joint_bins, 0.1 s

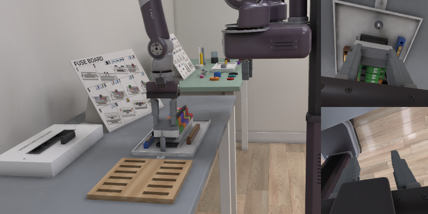R joints 62 27 44 109 -43 0 -19, 186 -425 132, 0 0 -100, 0 -100 0, 58. L joints 2 40 36 114 0 -11 -84, 311 199 96, 0 0 -100, 99 15 0, 44. Torso joints 845. Base. Camera -186 1347 427, 40 -89 -22, -92 -39 -6

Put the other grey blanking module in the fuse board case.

128 128 128 128 128 128 128 156 130 123 123 129 128 136 126 108 128 128 128 128
